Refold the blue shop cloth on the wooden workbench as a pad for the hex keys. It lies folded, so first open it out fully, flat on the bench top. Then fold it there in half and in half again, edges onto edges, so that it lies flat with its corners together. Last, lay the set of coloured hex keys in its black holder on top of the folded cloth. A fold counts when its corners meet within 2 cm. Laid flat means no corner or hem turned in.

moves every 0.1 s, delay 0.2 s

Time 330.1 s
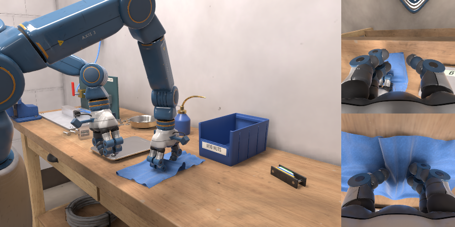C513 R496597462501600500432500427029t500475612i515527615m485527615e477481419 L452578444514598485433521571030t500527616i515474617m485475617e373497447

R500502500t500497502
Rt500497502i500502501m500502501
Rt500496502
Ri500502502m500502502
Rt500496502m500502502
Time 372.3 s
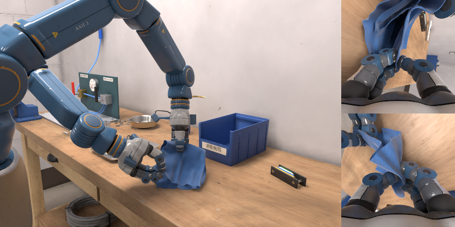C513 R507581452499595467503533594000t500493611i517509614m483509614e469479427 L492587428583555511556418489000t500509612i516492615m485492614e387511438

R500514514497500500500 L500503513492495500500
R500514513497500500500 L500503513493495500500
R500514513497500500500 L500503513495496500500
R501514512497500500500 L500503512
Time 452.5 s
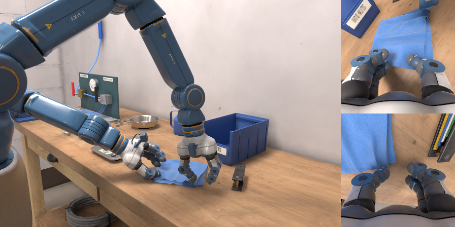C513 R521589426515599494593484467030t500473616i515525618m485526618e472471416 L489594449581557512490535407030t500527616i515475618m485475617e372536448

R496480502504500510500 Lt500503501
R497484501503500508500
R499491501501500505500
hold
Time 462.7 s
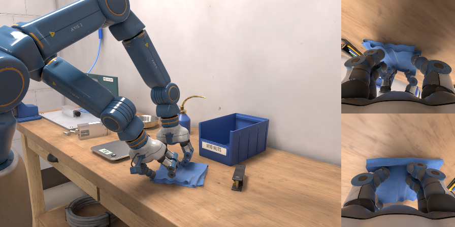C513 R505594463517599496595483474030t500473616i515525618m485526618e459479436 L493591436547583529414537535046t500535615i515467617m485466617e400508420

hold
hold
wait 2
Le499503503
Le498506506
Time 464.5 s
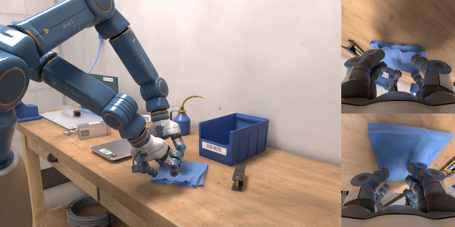C513 R497589452522591464595471486030t500473616i515525618m485526618e445479445 L495590432547583529414536536046t500535615i515467617m485466617e400510420

R496505494494499499500 L500503499
R499507497 L501503499
R500508499
L500500500e500503502
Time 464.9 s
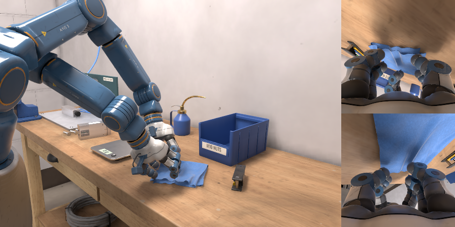C513 R494590449525584453594467491030t500473616i515525618m485526618e441483448 L495591432547583529414536536046t500535615i515467617m485466617e400511420

Le499503503
L499500500
hold
R500500499
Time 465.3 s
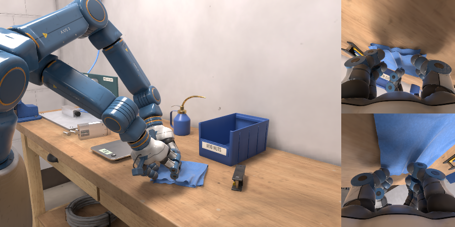C513 R494592449525584453594467491030t500473616i515525618m485526618e441484448 L495591432547583529414536536046t500535615i515467617m485466617e400512420

R500502499
R500504500 L500500500
R500505500 L500502500
R500504500 L500504499
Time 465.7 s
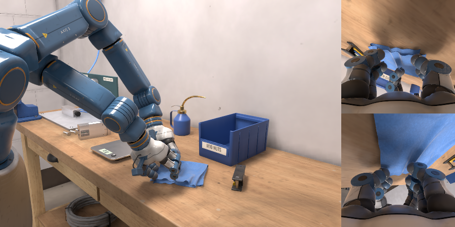C513 R494592448525585453594467491030t500473616i515525618m485526618e442485449 L495591432547583529414536536046t500535615i515467617m485466617e400512420

L500505499
L500504499
hold
L499501500t500500501
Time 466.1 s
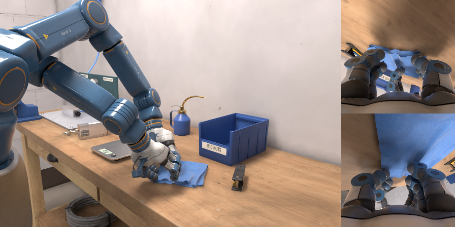C513 R494594449525585453594467491030t500473616i515525618m485526618e442486449 L495593432547583529414536536046t500535615i515467617m485466617e400513420

hold
L498501501
L497501501
L497501501
L497501501
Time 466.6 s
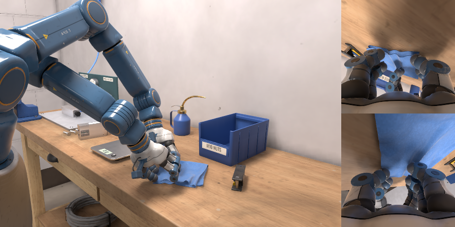C513 R494594449525585453594467491030t500473616i515525618m485526618e442486449 L494593432547583529414536536045t500534616i515467617m485466617e400512421

L498500501
L499500501
Lt500503500
hold
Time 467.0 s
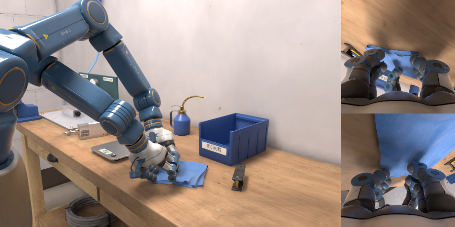C513 R494594449525585453594467491030t500473616i515525618m485526618e442486449 L493593432547583529414536536044t500533616i515467617m485466617e399512421

Lt500503500
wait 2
R500496499 L500498500t500503501
R500492499 L500496500
R500490500501501500500 L500495500
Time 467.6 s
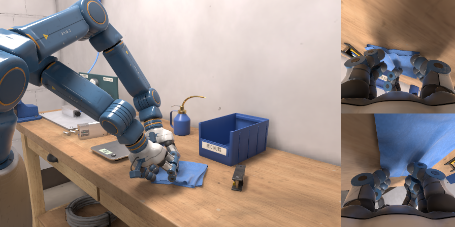C513 R494593448525585453594467491030t500473616i515525618m485526618e442485449 L493593433547583529414536536046t500535616i515467617m485466617e399511421

R501489501502501501500 L500494499t500499500
R505488504505503502500 L500494499
R509486506508505503500 L500495499
R512485507510506503500 L500495500
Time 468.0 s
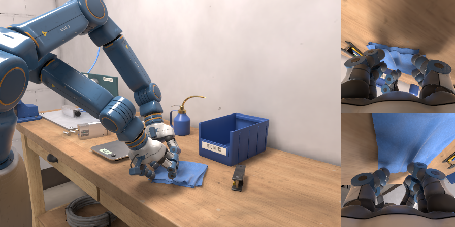C513 R495588449522587456594469487030t500473616i515525618m485526618e443481446 L493591433547583529414536536047t500536616i515467617m485466617e399510422

R512485508511506503500 L500495500
R509487507509505503500 L500495500
R506491504506504502500 L500495499
R503496502
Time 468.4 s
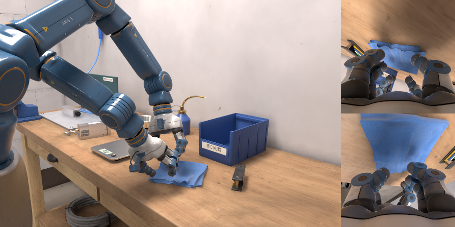C513 R500582452515593467594476475030t500473616i515525618m485526618e450474439 L493589433547583529414536536046t500536616i515467617m485466617e399509422

L500499500
hold
hold
hold
hold
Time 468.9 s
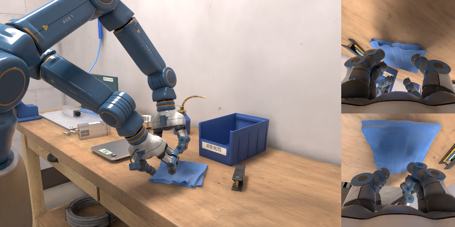C513 R501581453514594469594478473030t500473616i515525618m485526618e451474438 L493588433547583529414536536046t500536616i515467617m485466617e399508422

R499500499
hold
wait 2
R505502492505501502500t500501499i500498499m500499499 L497499499
R510505484509503504500t500504499i500496499m500496499 L494499499
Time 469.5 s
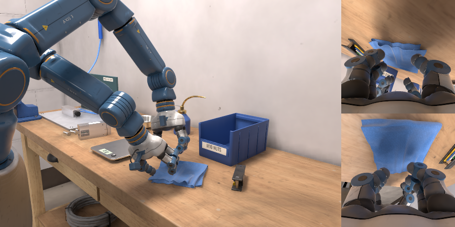C513 R501581453514594469594478473030t500473616i515525618m485526618e451474438 L493588433547583529414536536046t500536616i515467617m485466617e399508422

R515506478512504505500t500501500i500499500m500499500 L493499499
R517507475515505506500t500503499i500497499m500497499 L491500500
R517508474515505506500t500506498i500495498m500495498 L489499500
R516507477513504505500t500500501i500501500m500500501 L489499499
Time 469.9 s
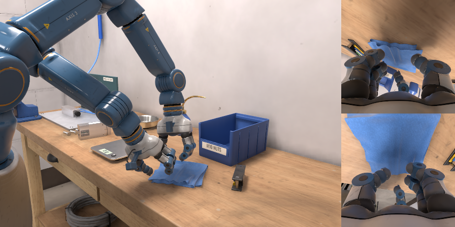C513 R506584444505599486593490465026t500475615i515523617m485524617e462470427 L490588433547583529414536536046t500536616i515467617m485466617e397505424

R511507484509503503500m500501501 L489499500
R505507492505502502500 L488500500
R501509497 L488499500
R500510500501500500500t500499500 L488499500
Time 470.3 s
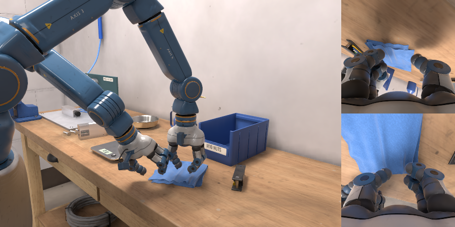C513 R511588437500600500591500460024t500476616i515523617m485523617e471470416 L485587432547583529414536536046t500536616i515467617m485466617e394501426

R500510500 L489499500
R500510500 L491500499500500501500
R500510499 L493500499
R500509499 L496499500
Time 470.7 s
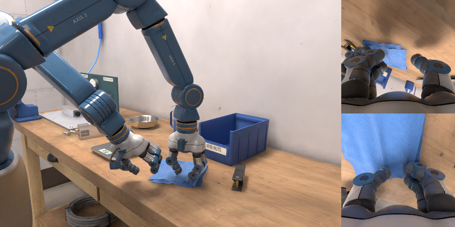C513 R511592437499600501591501460026t500475616i515524617m485523617e473474417 L480587432547583529414536536046t500536616i515467617m485466617e392497428

R500505500 L498499500
hold
hold
hold
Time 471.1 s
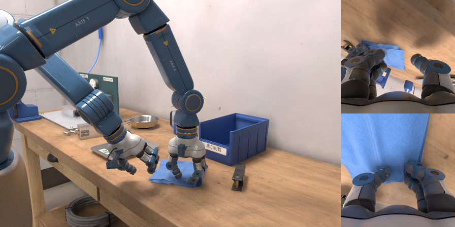C513 R511595437500600501591501460026t500475616i515524617m485523617e474475417 L479587432547584529414536536046t500536616i515467617m485466617e392497428

hold
R501500499t500502500m500499500
Rt500506497i500496498m500495498
R501500499t500511494i500491496m500491496
R502500499t500515492i500488495m500487494
Rt500511494m500490495
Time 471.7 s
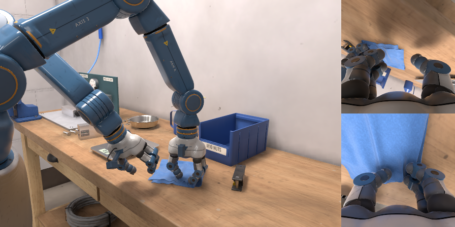C513 R512595436500600501591501459017t500480614i515520616m485519616e474476417 L479587432547584529414536536046t500536616i515467617m485466617e392497428

R501500499t500505498i500495498m500495498
R502499499t500493507i500504505m500504505
Rt500493507i500504505m500504505
R501500499t500496505i500502504m500502504
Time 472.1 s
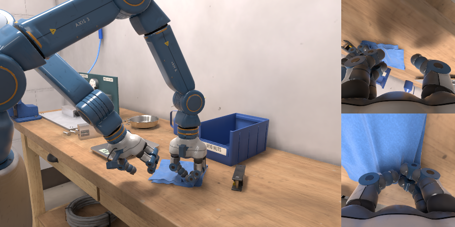C513 R513595436499600501591501459002t500488610i515513614m485512613e475476417 L479587432547584529414536536046t500536616i515467617m485466617e392497428

R501500499t500501502i500497501m500497503
Rt500503501i500495502m500495503
Rt500504501i500493503m500493502
Rt500505500i500492501m500494500
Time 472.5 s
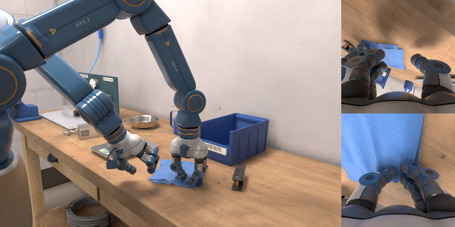C513 R513595436499600501591501459006t500485616i515515618m485513619e475476417 L479587432547584529414536536046t500536616i515467617m485466617e392497428

Rt500505500m500495499
Rt500506500i500494498
Rt500506500
Rt500506500m500498499
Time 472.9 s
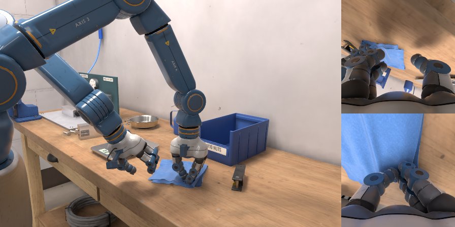C513 R513595436500600501591501460000t500490616i515508620m484508619e475476417 L479587432547584529414536536046t500536616i515467617m485466617e392497428

Rm500502501
Ri500498499
hold
Rt500505498i500499500m500499500
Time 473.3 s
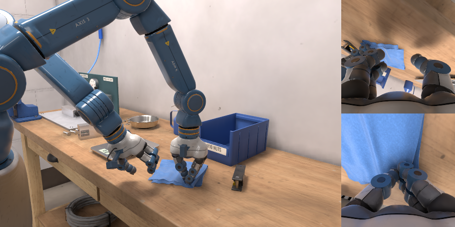C513 R513595436499600501591501460000t500495617i515508620m484508620e475476417 L479587432547584529414536536046t500536616i515467617m485466617e392497428

Rt500511493i500493497m500493497
Rt500516488i500487493m500487493
Rt500517486i500486491m500486491
Ri499487492m501487492
Rt500512490i498486491m502486491
Rm503489493
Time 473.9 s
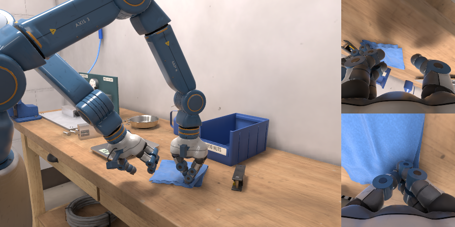C513 R513595436500600501591501460000t500501613i518503617m482503617e475476417 L479587432547584529414536536046t500536616i515467617m485466617e392497428

Rt500510492
hold
hold
hold
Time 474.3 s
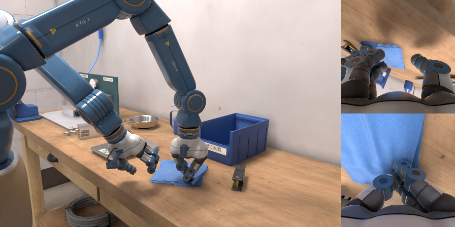C513 R513595436500600501591501459000t500503612i519500616m481500615e475476417 L479587432547584529414536536046t500536616i515467617m485466617e392497428

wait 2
R500496500
R501493499
R501495499
R502497499
R503498499t500509492
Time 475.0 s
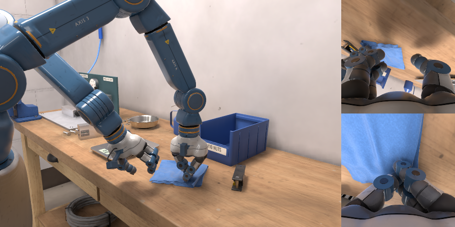C513 R513593436499600501591501459000t500503612i519500616m481500615e474475416 L479587432547584529414536536046t500536616i515467617m485466617e392497428

R503498498
R503498498
R502498499
R501499499t500490504i497506503m504506503
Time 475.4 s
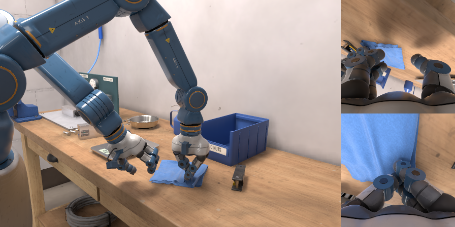C513 R514593435500600501591501460000t500503611i519500616m481500615e475475416 L479587432547584529414536536046t500536616i515467617m485466617e392497428

Rt500489504
Rt500490504
Rt500494502i497503501m503503501
Rm503503502
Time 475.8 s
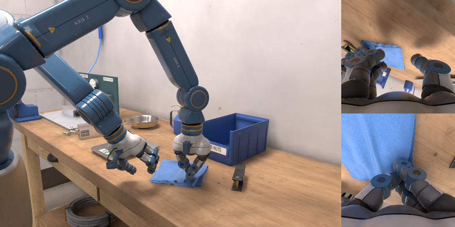C513 R515592435500600501591501460000t500498613i519502616m481501616e475475416 L479587432547584529414536536046t500536616i515467617m485466617e392497428

Rm503504502
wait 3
R500497500t500497502i498499500m501504502
R500494500t500495502i498502502m501506503
R500490500t500488502i498509501m501513502
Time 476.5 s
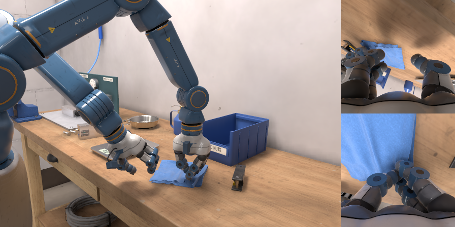C513 R515592435499600501591501460000t500496613i518504617m481501616e475474415 L479587432547584529414536536046t500536616i515467617m485466617e392497428

R500486499t500493502i498509502m501513504
R501484499t500490502i498511500m503513501
R503483499t500488501i499513500m502514501
R512485497500501500500t500485500i499516500m502515500
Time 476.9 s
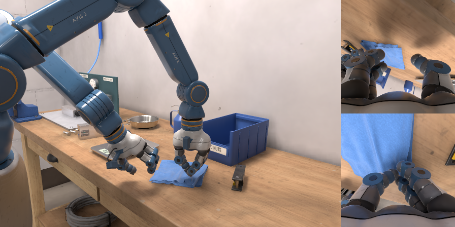C513 R515587435500600501591501459000t500488615i516509618m482509618e473470414 L479587432547584529414536536046t500536616i515467617m485466617e392497428

R521488495499503500500t500483500i500522501m501518500
R526490493499504500500t500482500i500520500m501518500
R526491493500504500500t500484500i500516499m501518499
R521492494i500511499
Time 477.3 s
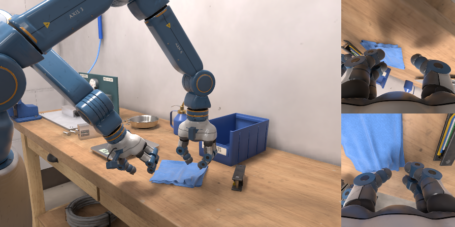C513 R522581433500600500590500457032t500471616i515527618m484525618e474470412 L479587432547584529414536536046t500536616i515467617m485466617e392497428

R514494496500501499500
R507497499500501499500
hold
hold
